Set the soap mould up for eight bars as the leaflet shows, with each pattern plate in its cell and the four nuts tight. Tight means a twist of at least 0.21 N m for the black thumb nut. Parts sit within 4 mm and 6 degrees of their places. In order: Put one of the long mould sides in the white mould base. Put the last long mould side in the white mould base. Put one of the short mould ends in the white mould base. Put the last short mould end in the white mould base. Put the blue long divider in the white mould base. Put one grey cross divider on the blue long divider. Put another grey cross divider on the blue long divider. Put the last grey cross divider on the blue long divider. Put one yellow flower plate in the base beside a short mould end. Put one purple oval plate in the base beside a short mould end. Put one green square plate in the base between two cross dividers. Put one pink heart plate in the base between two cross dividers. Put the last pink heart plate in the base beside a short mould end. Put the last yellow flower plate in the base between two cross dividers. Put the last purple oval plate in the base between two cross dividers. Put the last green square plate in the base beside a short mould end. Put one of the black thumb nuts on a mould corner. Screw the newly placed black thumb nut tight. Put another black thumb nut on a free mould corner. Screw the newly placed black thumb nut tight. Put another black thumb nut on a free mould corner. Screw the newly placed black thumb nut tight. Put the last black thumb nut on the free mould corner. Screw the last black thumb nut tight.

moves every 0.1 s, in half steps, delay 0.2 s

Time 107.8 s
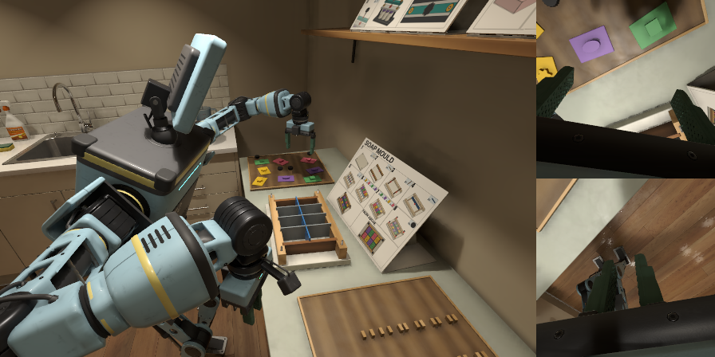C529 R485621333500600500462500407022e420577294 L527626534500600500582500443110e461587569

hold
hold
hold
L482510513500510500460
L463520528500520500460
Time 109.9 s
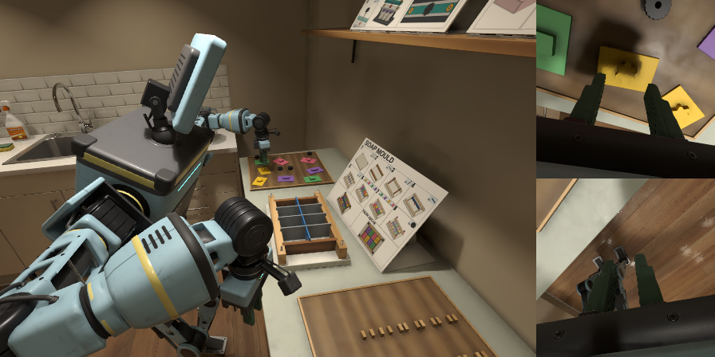C529 R485621333500600500462500407022e420577294 L484655565499600501527501404045e410603580

L499544498499498498500
L502546499
L500536500
L500520500
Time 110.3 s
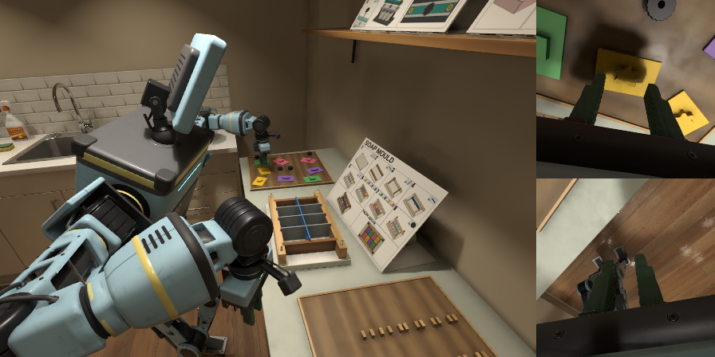C529 R485621333500600500462500407022e420577294 L484662565500600500528500404045e409603580

hold
hold
hold
L500500500500500500460
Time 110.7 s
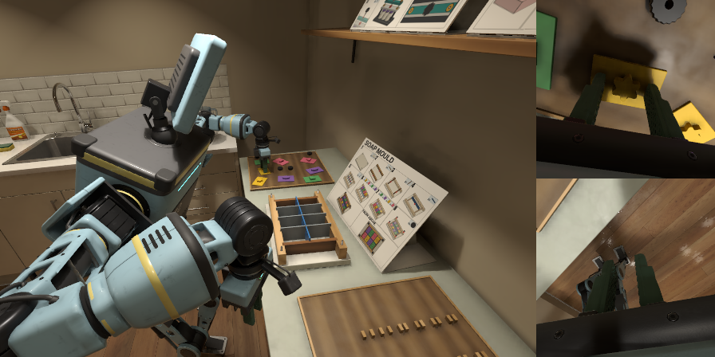C529 R485621333500600500462500407022e420577294 L484665565500600500528500404045e409603580

L500500500500500500460
L500500500500500500460
hold
hold
hold
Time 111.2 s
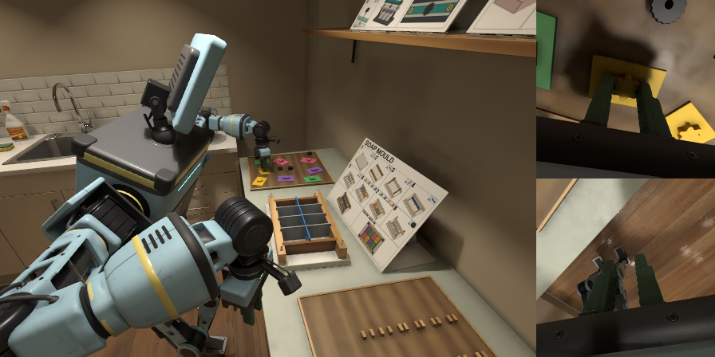C529 R485621333500600500462500407022e420577294 L484665565500600500528500404026e409603580

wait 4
L502492499
L501480497e497506499
L503460486500502500500e507504500
L511440472500506500500e515500502
L517426452500514500500e537492503
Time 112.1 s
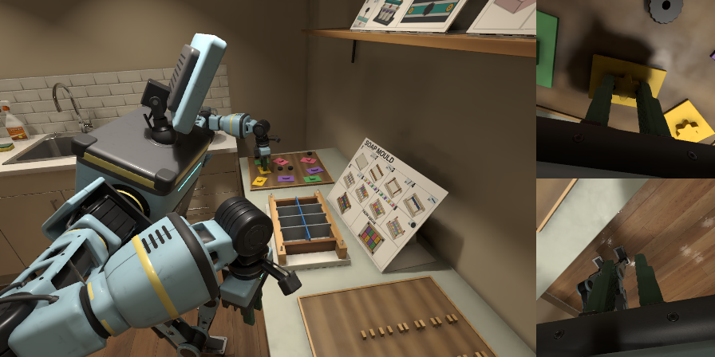C529 R485621333500600500462500407022e420577294 L485661563500600500528500404026e410603580

L523420431500520500500e556486503
L529430414500526500500e575480500
L536450398498534501500e589474496
L539474389498540501500
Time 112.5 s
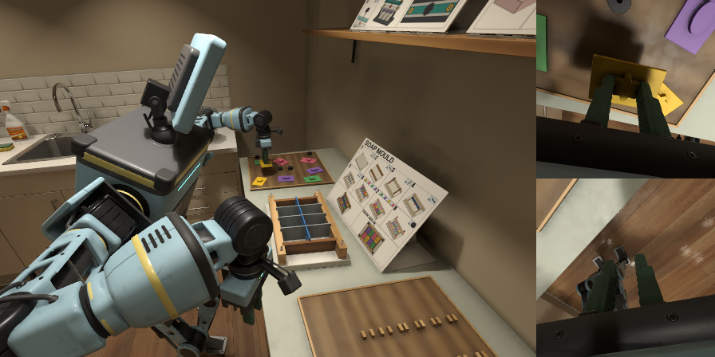C529 R485621333500600500462500407022e420577294 L489646552501600500516500401026e421601581

L541490383500542500500
L538498383500542500500
L540500381498542501500
L541500383498544501500
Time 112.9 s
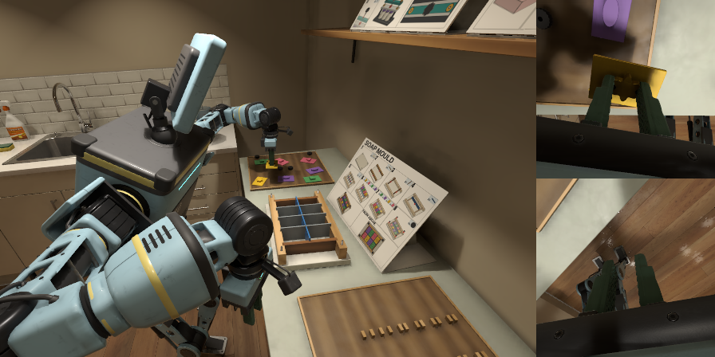C529 R485621333500600500462500407022e420577294 L498640527500600501486501401026e444594577

L541500383497544499500e609470440
L541500383497544499500e600468434
L539498384499542498500
L539500384500542500500
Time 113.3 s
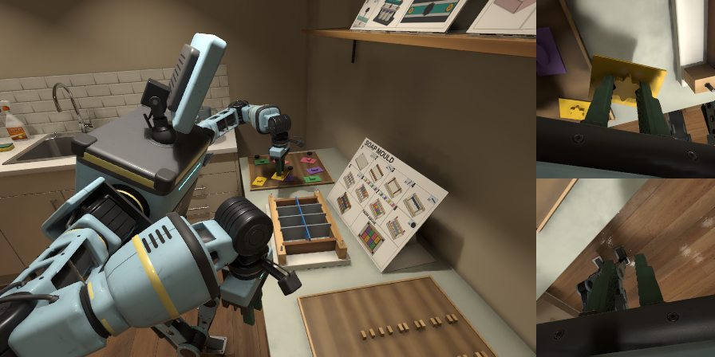C529 R485621333500600500462500407022e420577294 L507640501500600500455500411026e468587564

L542500385500542500500
L542500385497544499500e572488404
L539500384497544499500e564488397
L541498383499542498500
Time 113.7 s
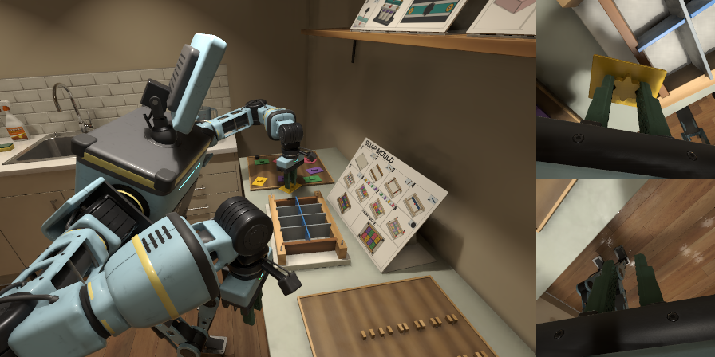C529 R485621333500600500462500407022e420577294 L516640476499600501428500430026e487584543

L541500383499542498500
L543498384499544498500
L542500385499544498500e530502381
L540500393499540498500e518498385
